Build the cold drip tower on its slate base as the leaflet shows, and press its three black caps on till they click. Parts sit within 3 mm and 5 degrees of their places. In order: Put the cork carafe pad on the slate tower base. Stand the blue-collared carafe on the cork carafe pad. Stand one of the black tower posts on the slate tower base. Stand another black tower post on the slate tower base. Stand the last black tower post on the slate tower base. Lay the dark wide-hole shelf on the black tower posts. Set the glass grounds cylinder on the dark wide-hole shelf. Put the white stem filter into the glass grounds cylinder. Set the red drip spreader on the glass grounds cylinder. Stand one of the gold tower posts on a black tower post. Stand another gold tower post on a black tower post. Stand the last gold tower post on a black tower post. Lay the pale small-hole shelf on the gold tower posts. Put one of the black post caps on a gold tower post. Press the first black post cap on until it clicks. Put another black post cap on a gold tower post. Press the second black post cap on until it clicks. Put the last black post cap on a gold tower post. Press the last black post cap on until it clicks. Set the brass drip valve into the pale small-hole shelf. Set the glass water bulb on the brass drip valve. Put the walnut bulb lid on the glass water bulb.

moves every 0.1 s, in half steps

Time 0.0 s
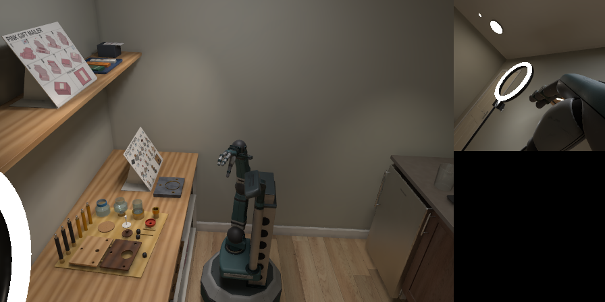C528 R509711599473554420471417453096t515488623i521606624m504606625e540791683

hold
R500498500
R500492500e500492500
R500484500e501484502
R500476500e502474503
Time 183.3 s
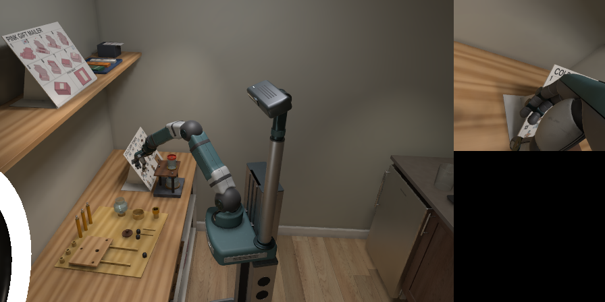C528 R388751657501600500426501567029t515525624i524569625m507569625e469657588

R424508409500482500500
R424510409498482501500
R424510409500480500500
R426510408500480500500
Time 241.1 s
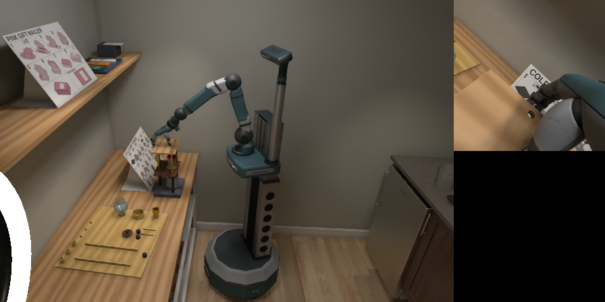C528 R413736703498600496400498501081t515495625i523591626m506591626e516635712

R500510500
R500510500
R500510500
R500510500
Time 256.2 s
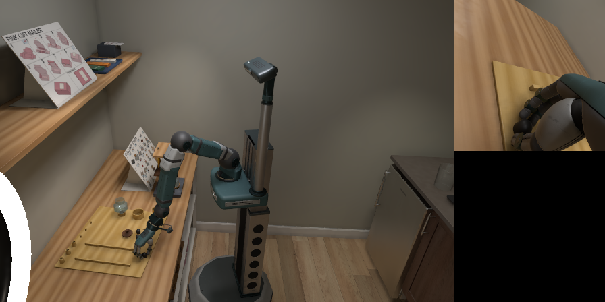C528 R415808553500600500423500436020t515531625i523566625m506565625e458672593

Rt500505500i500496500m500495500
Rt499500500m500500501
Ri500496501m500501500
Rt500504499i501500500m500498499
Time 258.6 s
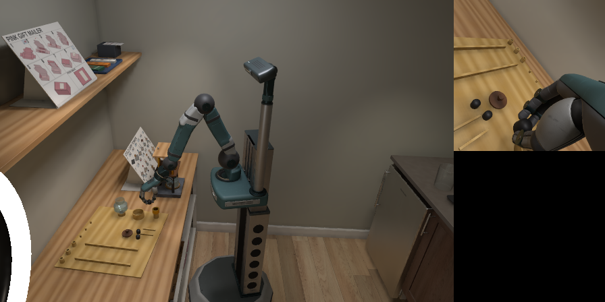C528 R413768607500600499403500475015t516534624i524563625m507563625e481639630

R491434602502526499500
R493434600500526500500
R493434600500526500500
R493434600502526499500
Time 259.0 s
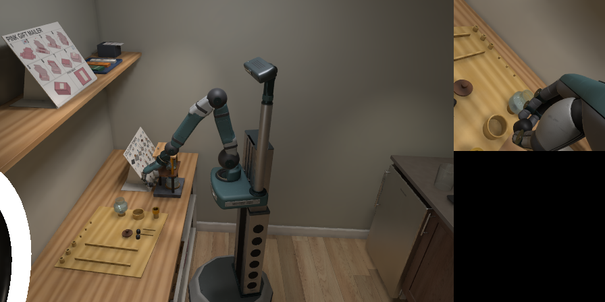C528 R411753630500600499400500496015t516534624i524563625m507563625e496634637

R491436602502526499500
R492438603502526499500
R492440606503526500500
R494444609503526500500
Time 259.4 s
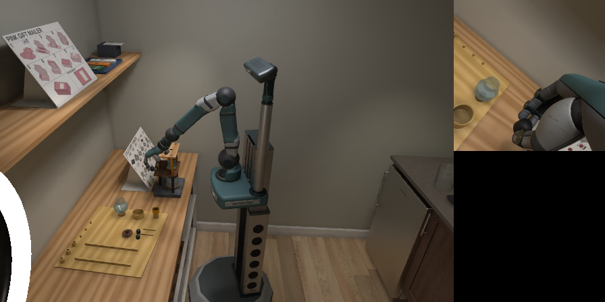C528 R410740650500600500401500515015t516534624i524563625m507563625e506632639

R492452613502528499500
R492460616500528500500
R493468618500528500500
R494474619502526499500
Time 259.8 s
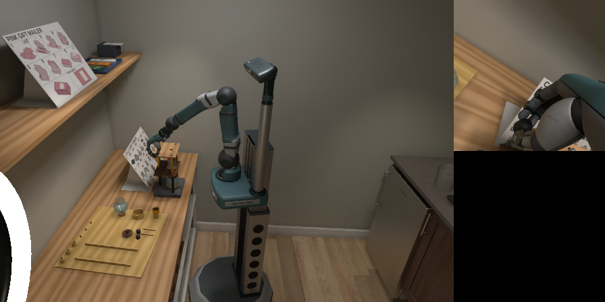C528 R409732672500600499406500535015t516534624i524563625m507563625e508632641

R494478622502526499500
R494484622503526500500
R495488614501522502500
R497492602503520500500
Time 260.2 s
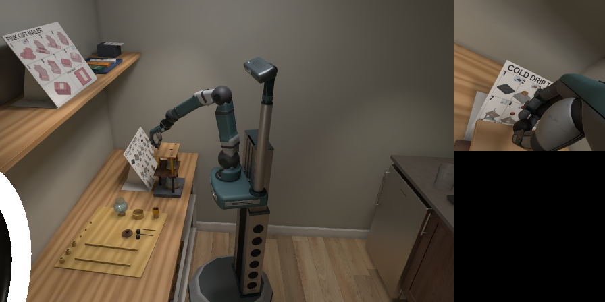C528 R407729695500600499414500550015t516534624i524563625m507563625e502633645

R498506574502512499500
R498520541502506499500
R500516517t501509497m499494498
R502508506501502502500t501507498i500497499m499495498
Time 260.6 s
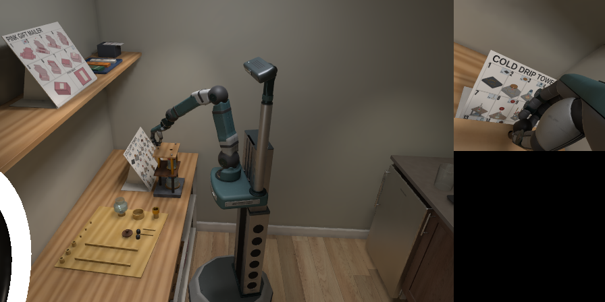C528 R407732703500600500416500554015t516533624i524563625m506563625e497634649

R502500503
hold
Rt500508498
hold
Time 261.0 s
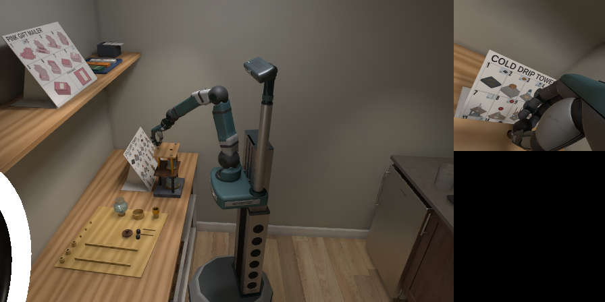C528 R407732703500600500416500554015t516533624i524563625m506563625e497634649

R500500500502498499500
R500502500503496498500
R499504498502494496500
R499506498502494496500
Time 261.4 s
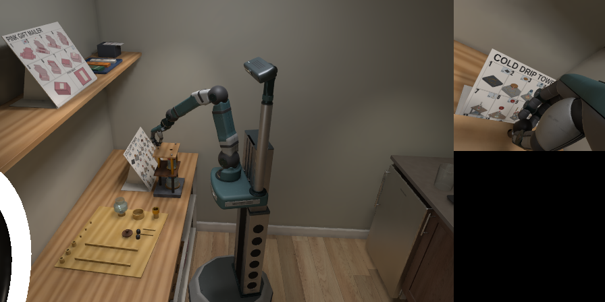C528 R407732703502600501414501552015t516533625i524563625m506563625e497634649

R500506500
R500510500502498499500
R502512499
R500512500
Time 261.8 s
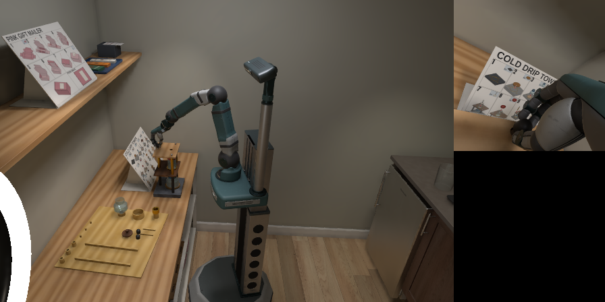C528 R407734703503600502414501550015t516533625i524563625m506563625e496635650

R500510500
R500510500
R500512500
R500512500
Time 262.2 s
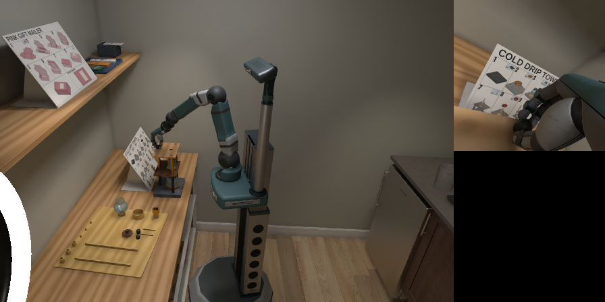C528 R407737703503600502414501550015t516533625i524563625m506563625e495635651

R500510500
hold
Rt500509497i499496499
Rt500510497i499495499m500495498
Rt500511497m500494498
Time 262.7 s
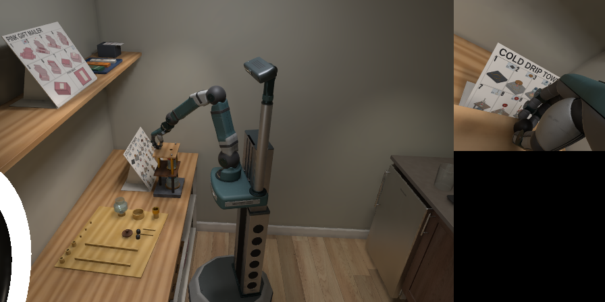C528 R407737703502600502414501550015t516533624i524563625m506563625e494635651

Rt500506498i500498499m500497499
R500502500t501500500i500501500m500500501
Rt500498500i500503500m500502500
Rt500498500m500502500
hold
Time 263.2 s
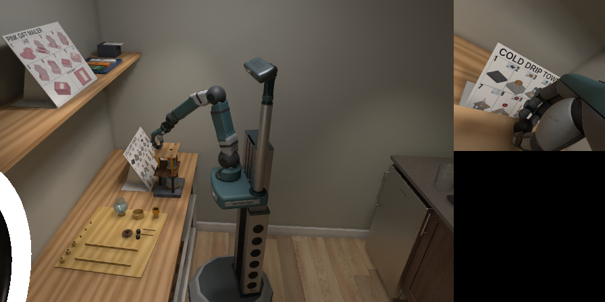C528 R407737703502600502414501550019t516531624i524565625m506565625e494635651

Ri500499500m500501500
R500498500t500498500i500498500
R500494500i500499500
R498486501498502501500
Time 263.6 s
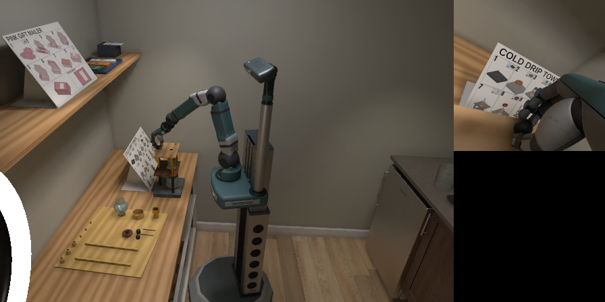C528 R407737703503600502414501550021t515529624i524564625m506565625e495635651

R498474501496508505500t500499500
R498472501496508505500t500505500i500497501m501495500
R498478501
R498488501t500505500i500496500m500495500
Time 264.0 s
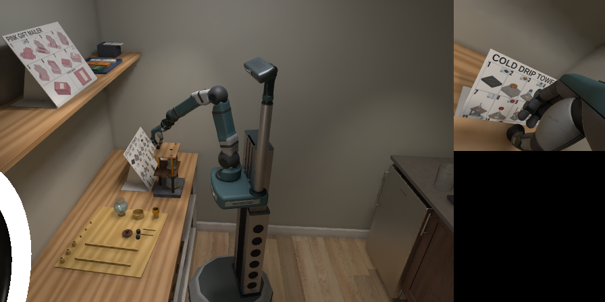C528 R407732703500600500416500554015t515532624i524562626m507562625e497634650

R498494501t500505500i500494500m500495500
Rt501510497i499494498m499495498
Rt500502500i500497500m500497500
Rt501513496i499494498m500494498
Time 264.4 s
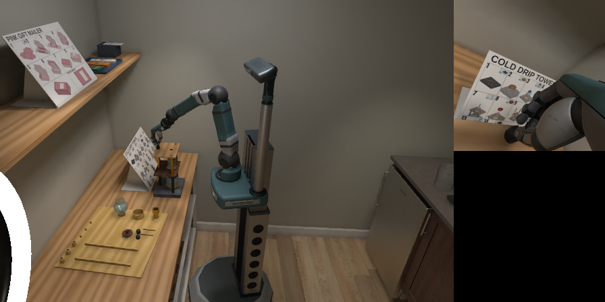C528 R407731703500600500416500554002t516540623i523556625m506556624e497634649

Rt499497501i500502501m500501501
Ri500501501m500501501
R502502499
hold
